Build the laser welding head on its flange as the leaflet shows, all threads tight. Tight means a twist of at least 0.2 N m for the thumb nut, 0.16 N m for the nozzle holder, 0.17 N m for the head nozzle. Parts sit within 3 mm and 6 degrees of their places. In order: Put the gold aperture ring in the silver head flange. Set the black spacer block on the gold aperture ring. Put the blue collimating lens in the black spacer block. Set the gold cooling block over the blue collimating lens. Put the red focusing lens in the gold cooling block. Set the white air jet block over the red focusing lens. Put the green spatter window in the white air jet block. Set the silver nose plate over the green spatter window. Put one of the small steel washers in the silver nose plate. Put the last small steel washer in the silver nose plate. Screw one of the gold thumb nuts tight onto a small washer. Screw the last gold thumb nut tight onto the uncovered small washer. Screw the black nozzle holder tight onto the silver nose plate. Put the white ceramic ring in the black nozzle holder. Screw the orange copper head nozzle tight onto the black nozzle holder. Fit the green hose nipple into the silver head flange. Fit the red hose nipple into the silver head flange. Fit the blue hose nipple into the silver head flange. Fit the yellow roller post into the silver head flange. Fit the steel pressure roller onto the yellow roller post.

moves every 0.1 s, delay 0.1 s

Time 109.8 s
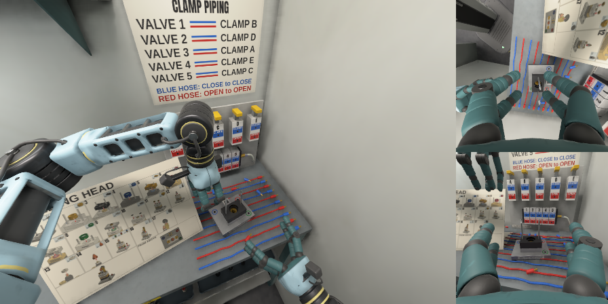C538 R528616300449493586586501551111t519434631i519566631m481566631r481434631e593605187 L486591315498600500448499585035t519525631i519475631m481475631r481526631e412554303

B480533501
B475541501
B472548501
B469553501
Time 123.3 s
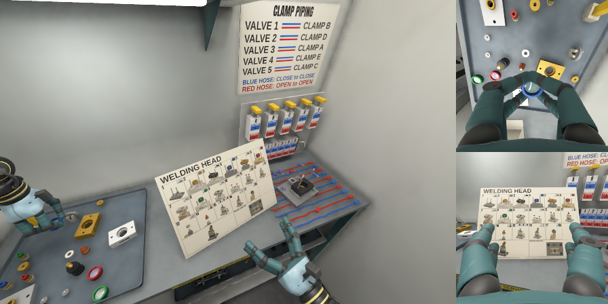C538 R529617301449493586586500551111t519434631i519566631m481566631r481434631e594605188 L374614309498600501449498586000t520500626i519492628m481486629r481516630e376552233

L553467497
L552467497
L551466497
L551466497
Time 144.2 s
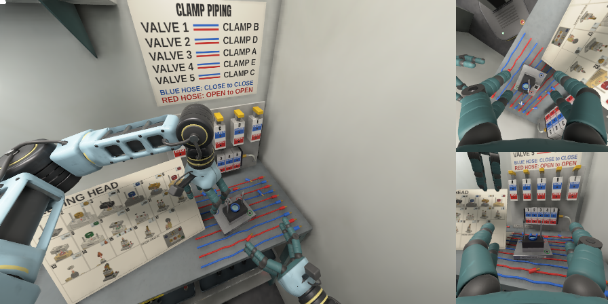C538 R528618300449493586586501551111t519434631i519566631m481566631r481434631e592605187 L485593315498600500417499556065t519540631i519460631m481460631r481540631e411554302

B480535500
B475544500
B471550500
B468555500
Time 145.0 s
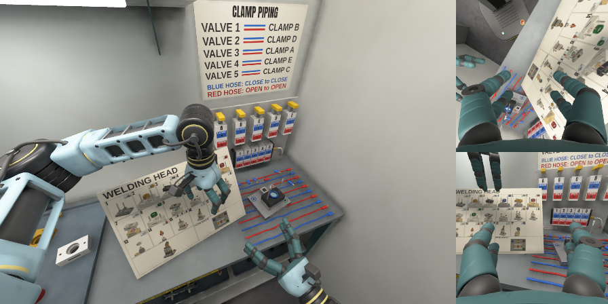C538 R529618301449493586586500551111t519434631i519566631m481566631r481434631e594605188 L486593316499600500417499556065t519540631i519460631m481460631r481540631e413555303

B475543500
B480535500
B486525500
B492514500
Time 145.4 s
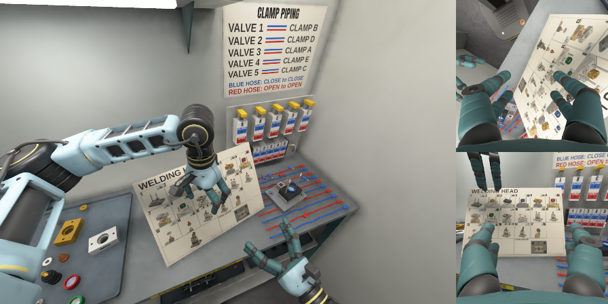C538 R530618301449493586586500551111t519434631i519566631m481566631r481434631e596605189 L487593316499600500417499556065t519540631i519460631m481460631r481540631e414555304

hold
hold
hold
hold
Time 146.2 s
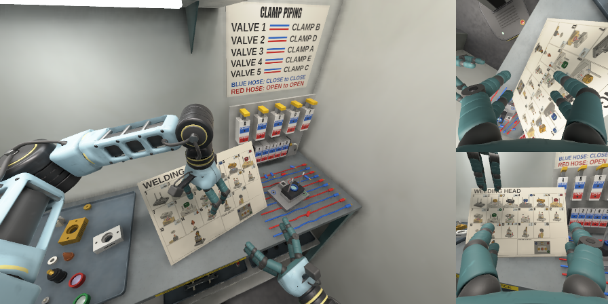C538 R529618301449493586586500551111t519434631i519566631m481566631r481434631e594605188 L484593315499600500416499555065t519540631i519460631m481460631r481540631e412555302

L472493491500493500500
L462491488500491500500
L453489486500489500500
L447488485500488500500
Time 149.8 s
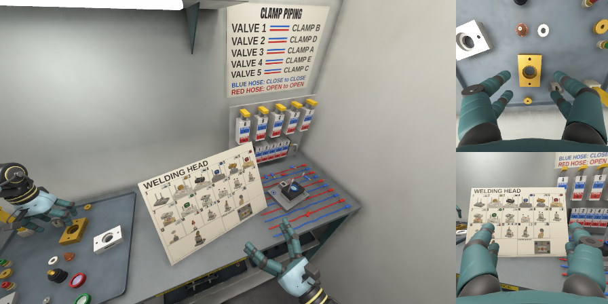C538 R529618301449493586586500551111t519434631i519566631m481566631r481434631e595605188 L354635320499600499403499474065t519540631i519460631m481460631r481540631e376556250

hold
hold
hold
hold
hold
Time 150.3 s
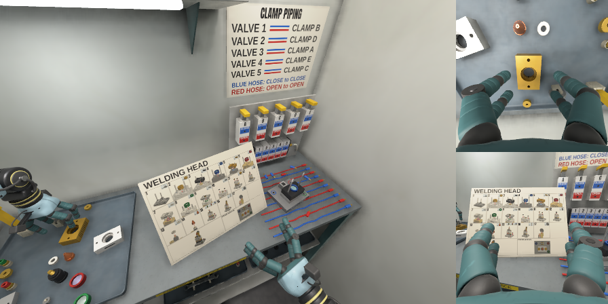C538 R529618301449493586586500551111t519434631i519566631m481566631r481434631e595605188 L354636320499600500403499474065t519541631i519460631m481460631r481540631e376557250

hold
L501499500
L502499500
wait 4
L502500499
L502502500
L502505500
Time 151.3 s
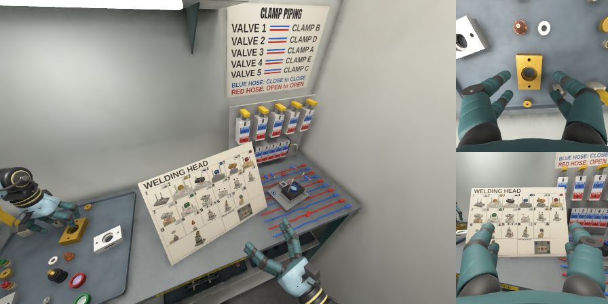C538 R529618301449493586586500551111t519434631i519566631m481566631r481434631e595605188 L355636320499600500403499474065t519541631i519460631m481460631r481540631e376557250

L502507501
L503510501
L504512501
L504514501
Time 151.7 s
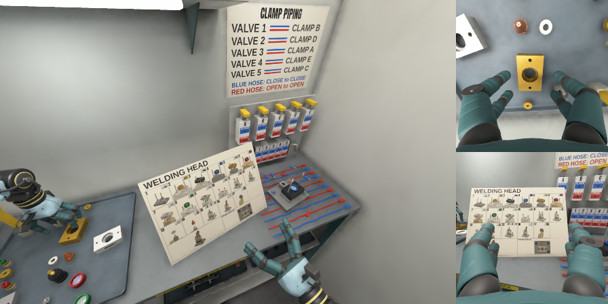C538 R529618301449493586586500551111t519434631i519566631m481566631r481434631e594605188 L355639321499600500403499474065t519540631i519460631m481460631r481540631e376557252

L504514501
L504514501500500500500
L503515500
L502515499
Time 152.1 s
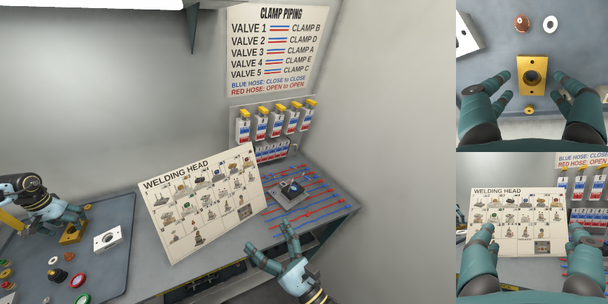C538 R529618301449493586586500551111t519434631i519566631m481566631r481434631e594605188 L356643321499600499403499474065t519540631i519460631m481460631r481540631e376558254

L501514499
L501512500
L501511499
L500508499
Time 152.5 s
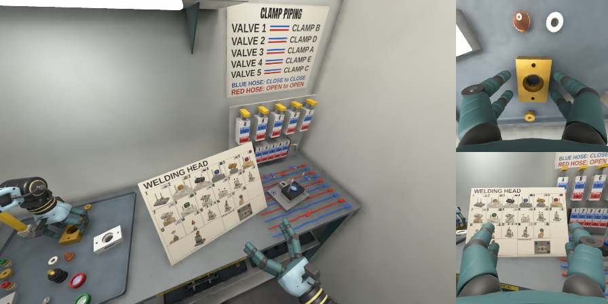C538 R529618301449493586586500551111t519434631i519566631m481566631r481434631e595605188 L356648321499600499403499474065t519540631i519460631m481460631r481540631e377559256

L501506498
L501503499
hold
hold
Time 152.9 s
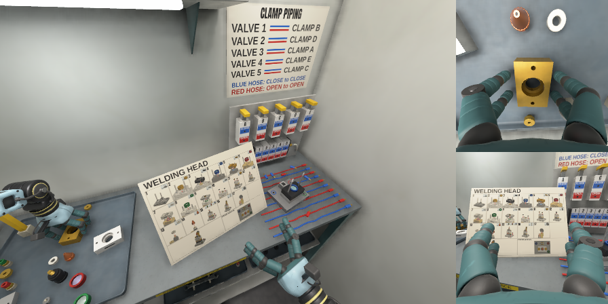C538 R529618301449493586586500551111t519434631i519566631m481566631r481434631e594605188 L356650321499600499403499474065t519540631i519460631m481460631r481540631e377559256

hold
L500499499500501500500i500501500m500501500r500499500
L499498499t500494500i500510500m500510500r500490500
Lt500495500i500505500m500505500r500495500
Lt500495500i500505500m500505500r500495500
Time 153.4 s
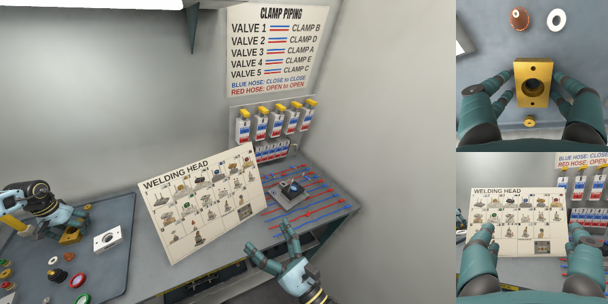C538 R529618301449493586586500551111t519434631i519566631m481566631r481434631e594605188 L356650321499600499403499475058t519538631i519464631m481464631r481536631e377559256

Lt500495500i500505500m500505500r500500499
Lt500495500r500500499
Lt500495500i500501500m500501500
L500499499t500490498i500516497m500515497r500483497
Lt500479494i500532490m500532490r500467491
Lt500470489i500545480m500544480r500457482
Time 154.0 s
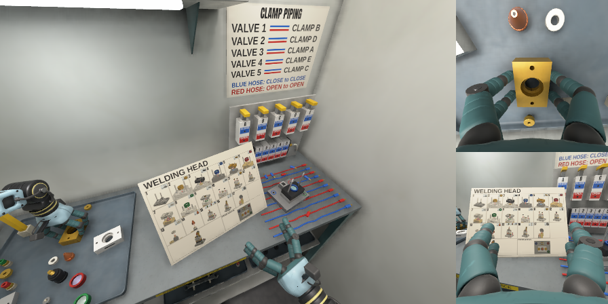C538 R529618301449493586586500551111t519434631i519566631m481566631r481434631e595605188 L356650321499600499403499475048t519531631i519467631m481468631r481532630e377559256

Lt500472490r500458483
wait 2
Re500505499 L501493500e499504496
L502487500
L502476500
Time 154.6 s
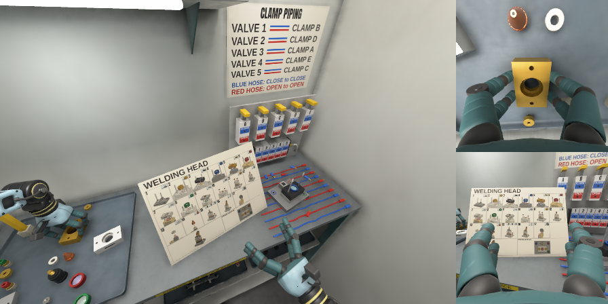C538 R529617301449493586586500551111t519434631i519566631m481566631r481434631e595605188 L356648321499600499403499475047t519531630i519468631m481468631r481531630e377559255

L502467499
L503457498
L507452496500502500500
R501500499 L517451493500505500500
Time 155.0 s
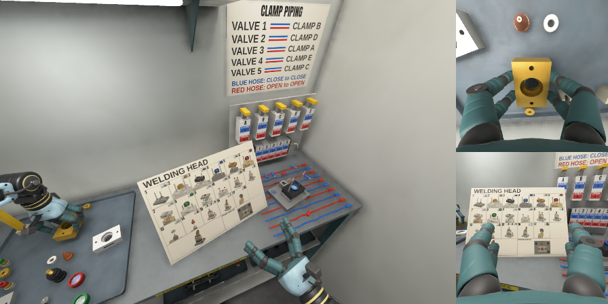C538 R529617301449493586586500551111t519434631i519566631m481566631r481434631e595605188 L356638321499600499403499475047t519531630i519468631m481468631r481531630e376557250

L527453490500508500500
L536456488500510500500
L541457486500512500500
L544458485499513500500
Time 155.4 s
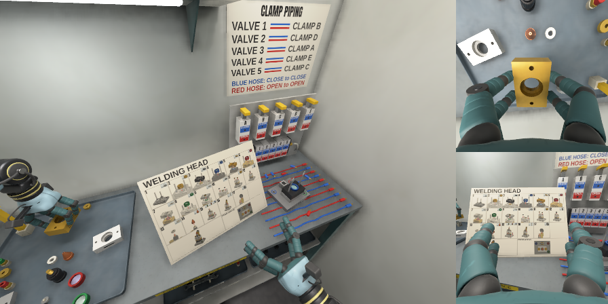C538 R529617301449493586586500551111t519434631i519566631m481566631r481434631e595605188 L364624319498600500401499483047t519531630i519468631m481468631r481531630e375554243

L544459484499513499500
L544460483499513499500
L544459483499513499500
L545459482499514499500
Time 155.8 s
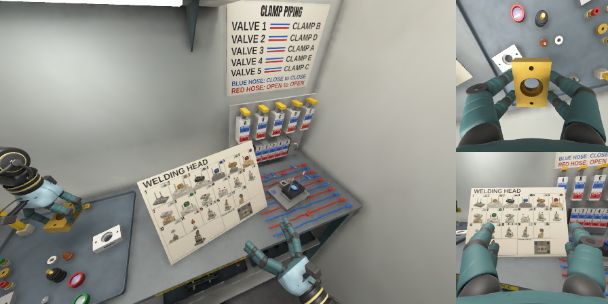C538 R529617301449493586586500551111t519434631i519566631m481566631r481434631e595605188 L377612314498600500400498497047t519531630i519468631m481468631r481531630e375552237

L546459482499514499500
L546460482499514499500
L545460483499513500500e500503500
L545460484500513500500
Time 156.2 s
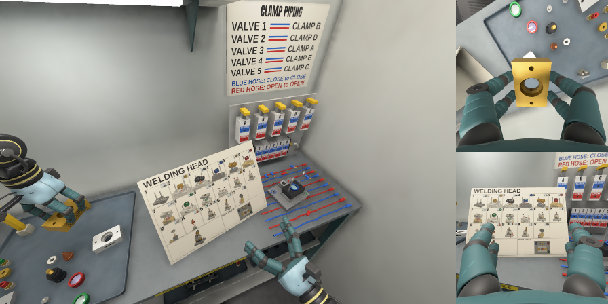C538 R529617301449493586586500551111t519434631i519566631m481566631r481434631e594605188 L391599309499600500401499511047t519531630i519468631m481468631r481531630e376552234

L547461485500514499500
L550468487499514499500
L555475490499515499500
L559483494499516499500
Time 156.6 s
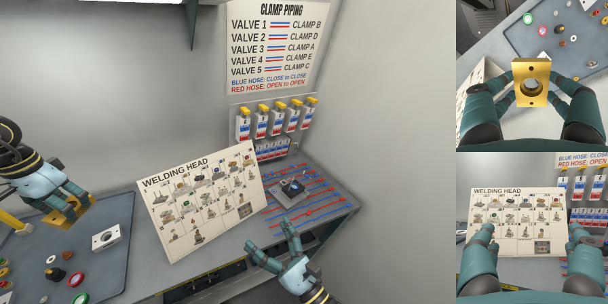C538 R529616301449493586586500551111t519434631i519566631m481566631r481434631e594605188 L408586305498600501404498527047t519531630i519468631m481468631r481531630e375552238

L562488498499517499500
L562490500499517499500
L562491500499517499500
L561491499500517499500e512500557
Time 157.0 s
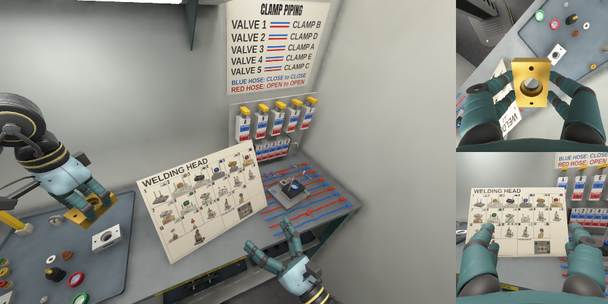C538 R529616301449493586586500551111t519434631i519566631m481566631r481434631e594605188 L424583304498600500409498542047t519531630i519467631m481468631r481531630e376553253

L561491499500517499500
L562494502500516499500e522498561
Re500500500 L561499506500514499500
L559506512499512499500e532501559
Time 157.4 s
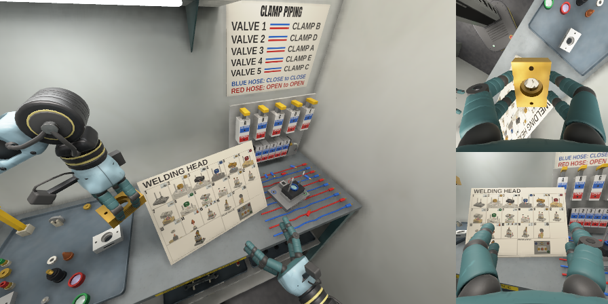C538 R529618301449493586586500551111t519434631i519566631m481566631r481434631e594605188 L442582305498600501418498557047t519531630i519467631m481468631r481531630e382555272

Re501503500 L557511517499511499500
L556514521500510499500e538501550
Re501505500 L556517522500510499500e539499545
L555516523501510499500e540493539
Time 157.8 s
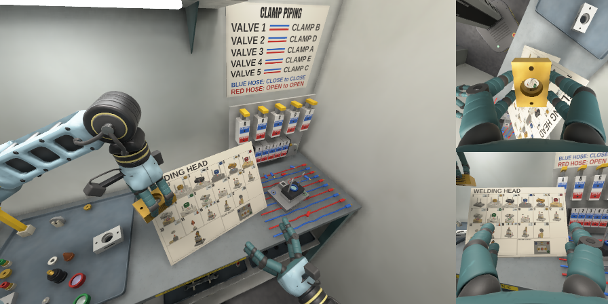C538 R529618301449493586586500551111t519434631i519566631m481566631r481434631e594605188 L459586311498600500425499566047t519531630i519467631m481468631r481531630e393556288

L554517523501510499500
L554516524501510499500
L554517524501510499500
L554517524501510499500
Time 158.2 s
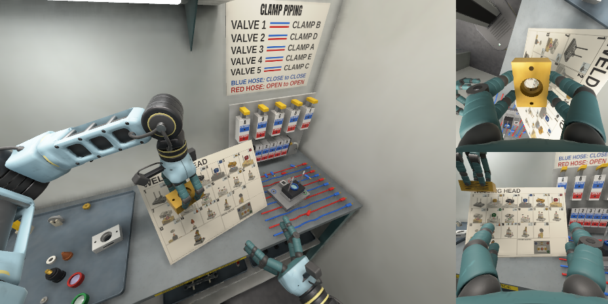C538 R529616301449493586586500551111t519434631i519566631m481566631r481434631e594605188 L476590318499600500432499574047t519531630i519467631m481468631r481531630e407554299

L555517523501510500500
L554516523501510499500
L552515521501509499500
L546514519501508499500
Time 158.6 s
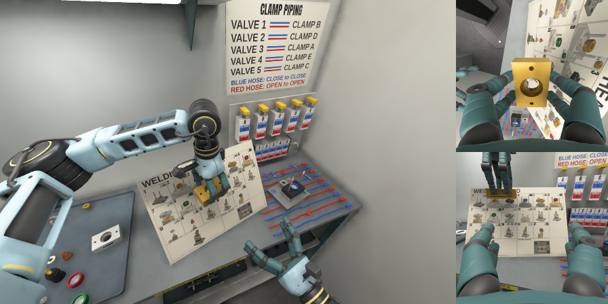C538 R529616301449493586586500551111t519434631i519566631m481566631r481434631e594605187 L492595326498600500441499580047t519531630i519467631m481468631r481531630e422555307

L539513516501507499500t500474492r500459482
L530511512501506499500
L522508508
L513504504
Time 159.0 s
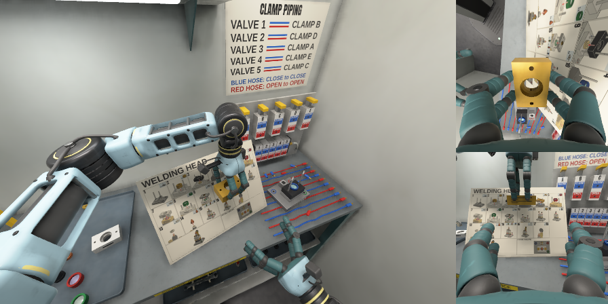C538 R529616301449493586586500551111t519434631i519566631m481566631r481434631e594605187 L504599331498600500447499585047t519531630i519468631m481468631r481531630e432556309

L507502502
hold
hold
hold
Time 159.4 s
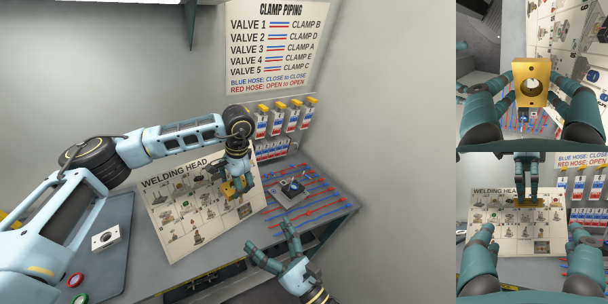C538 R529616301449493586586500551111t519434631i519566631m481566631r481434631e594605187 L507600333499600501448499585047t519531630i519468631m481468631r481531630e434557309

hold
hold
hold
L498499498
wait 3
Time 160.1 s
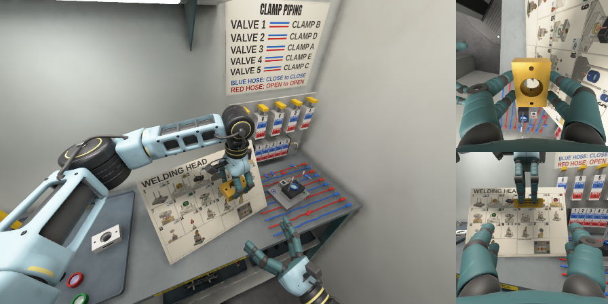C538 R529616301449493586586500551111t519434631i519566631m481566631r481434631e594605187 L506600332499600501448499585047t519531630i519468631m481468631r481531630e434557309

hold
B502497500
B506490500
B512480500
B518469500
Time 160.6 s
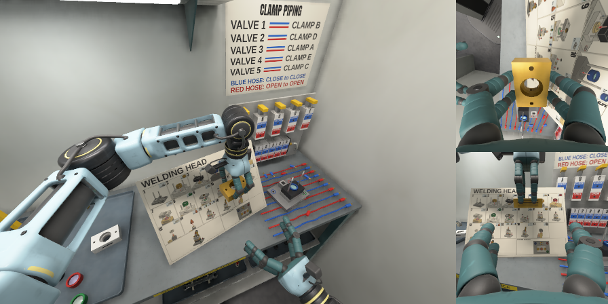C538 R530616301449493586586500551111t519434631i519566631m481566631r481434631e596605188 L507600333500600501448499585047t519531630i519468631m481468631r481531630e436557310

B523460501
B528452501
B531447500
B533444500
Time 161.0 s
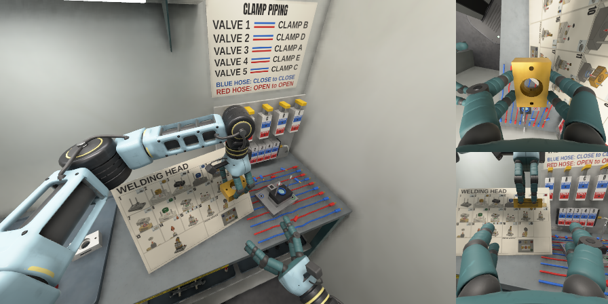C538 R529616301449493586586500551111t519434631i519566631m481566631r481434631e597605189 L507600333499600501448499585047t519531630i519468631m481468631r481531630e438557311

B533444501
L499498498 B532445501
B530449500
B527454500
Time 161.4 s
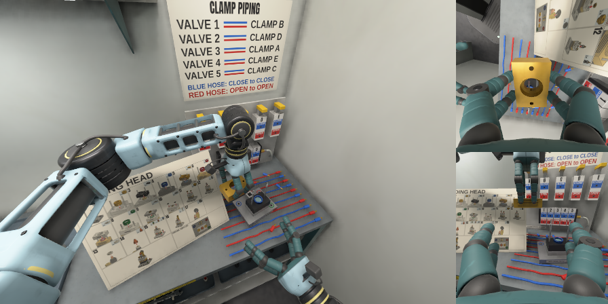C538 R529616301449493586586500551111t519434631i519566631m481566631r481434631e596605188 L506600332499600501448499585047t519531630i519468631m481468631r481531630e436557310

B522462500
B516472501
B510483501
hold
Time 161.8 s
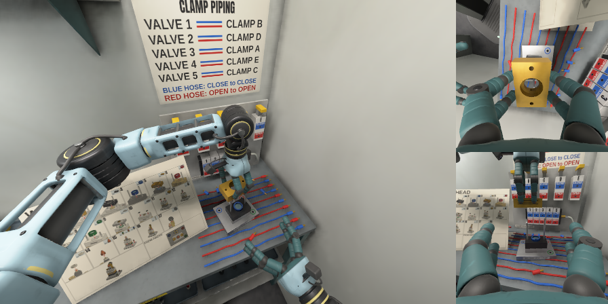C538 R528616300449493586586500551111t519434631i519566631m481566631r481434631e592605187 L505600332499600501448499585047t519531630i519468631m481468631r481531630e432557309

hold
hold
hold
hold
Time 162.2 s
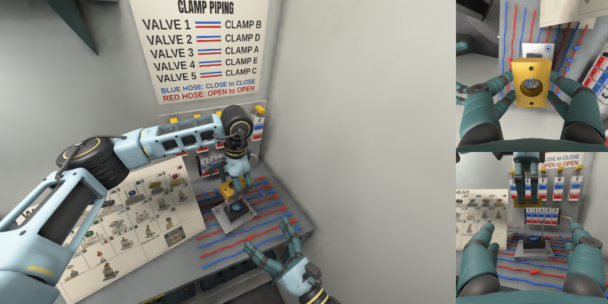C538 R529616301449493586586500551111t519434631i519566631m481566631r481434631e595605188 L506600332499600501448499585047t519531630i519468631m481468631r481531630e435557310

hold
hold
hold
hold
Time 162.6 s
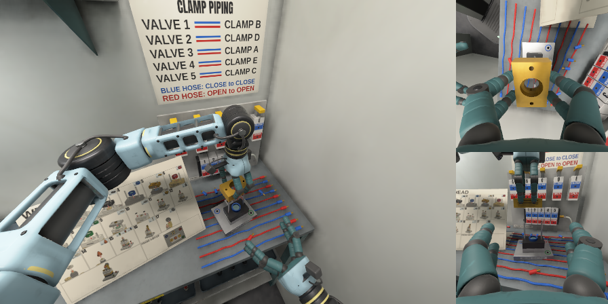C538 R529616301449493586586500551111t519434631i519566631m481566631r481434631e594605187 L506600332499600501448499585047t519531630i519468631m481468631r481531630e434557309

L500500499
L501502500
L501504502
L501505503
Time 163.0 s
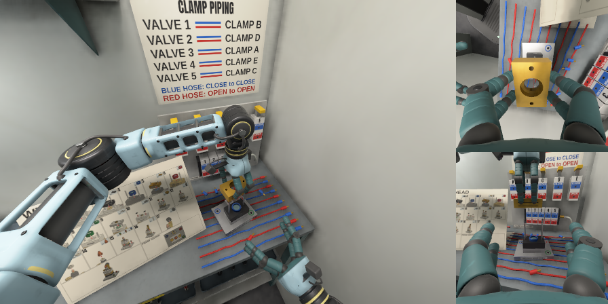C538 R529616301449493586586500551111t519434631i519566631m481566631r481434631e594605187 L507601333499600501448499585047t519531630i519468631m481468631r481531630e434557309

L502507504
L503509505500501500500
L504510506
L504511507500501499500
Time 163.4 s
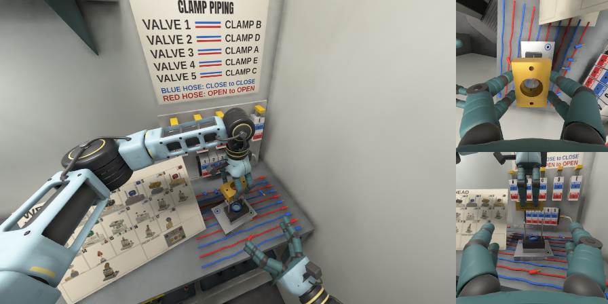C538 R529616301449493586586500551111t519434631i519566631m481566631r481434631e594605187 L507603334499600501448499585047t519531630i519468631m481468631r481531630e436558309

L503511506
L502510505
L500510503
L500509501
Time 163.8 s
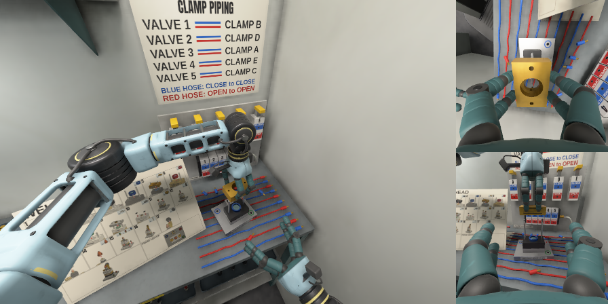C538 R529616301449493586586500551111t519434631i519566631m481566631r481434631e594605187 L508607336500600500448500586047t519531630i519468631m481468631r481531630e437560309

L500507499
L500505499
hold
hold
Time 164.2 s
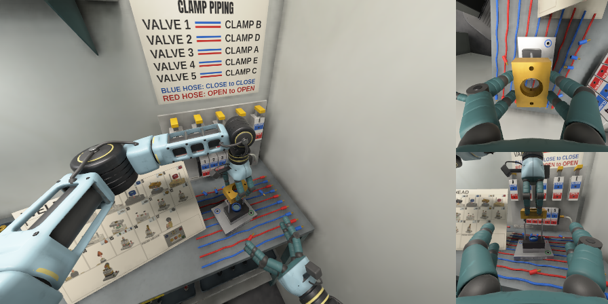C538 R529616301449493586586500551111t519434631i519566631m481566631r481434631e594605187 L509610337500600500449500586047t519531630i519468631m481468631r481531630e437561309

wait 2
L499499498
L499499498500501500500
hold
L499500498
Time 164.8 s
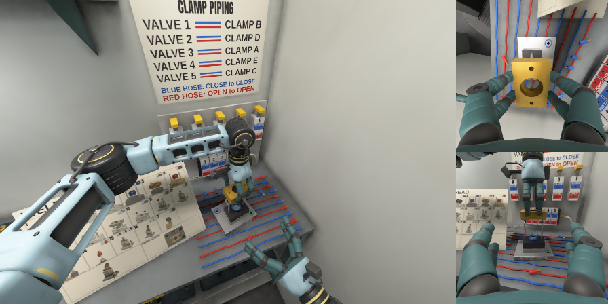C538 R529616301449493586586500551111t519434631i519566631m481566631r481434631e594605187 L509610337500600500449500586047t519531630i519468631m481468631r481531630e437561309

hold
L500501498
L500501499
L499502499
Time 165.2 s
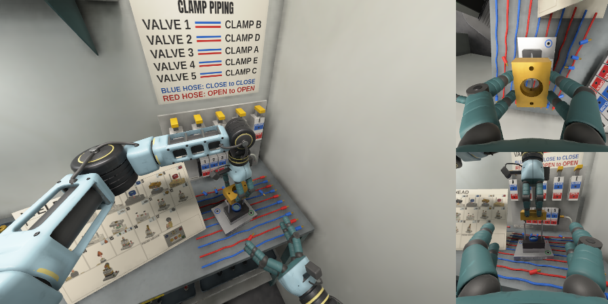C538 R529616301449493586586500551111t519434631i519566631m481566631r481434631e594605187 L509611336500600500449500586047t519531630i519468631m481468631r481531630e437561309

L499502499
L499502499
L499502499
L500502499t500475493i500544479m500544480
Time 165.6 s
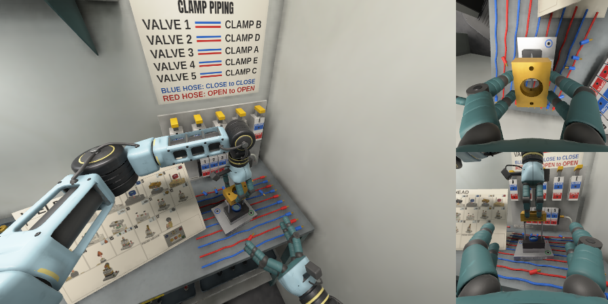C538 R529616301449493586586500551111t519434631i519566631m481566631r481434631e594605187 L509612336500600500449500586047t519531630i519468631m481468631r481531630e437562309

L500503498
L500504498
L499505498
L499505499
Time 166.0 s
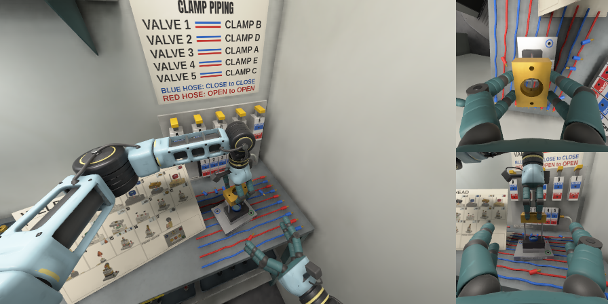C538 R529616301449493586586500551111t519434631i519566631m481566631r481434631e594605187 L509614336500600500449500586047t519531630i519468631m481468631r481531630e437562309

L499506499
L499507499
L499507498
L499507498
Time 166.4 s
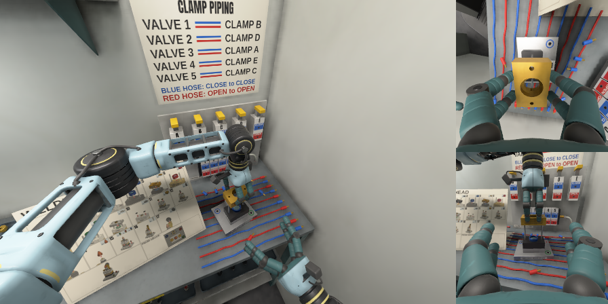C538 R529616301449493586586500551111t519434631i519566631m481566631r481434631e594605187 L509616336500600500449500586047t519531630i519468631m481468631r481531630e437563309

L499507498
L500507498
L500507498
L500507498
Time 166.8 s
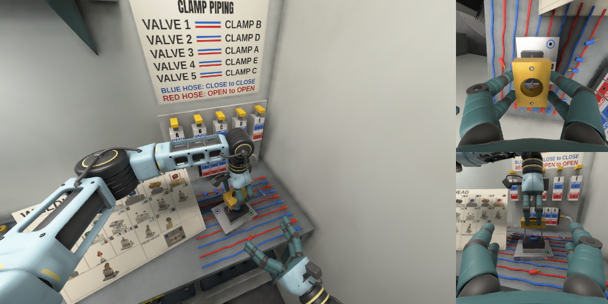C538 R529616301449493586586500551111t519434631i519566631m481566631r481434631e594605187 L509618336500600500449499586047t519531630i519468631m481468631r481531630e436565309

L499507499
L499507499
L499506499
L499506499
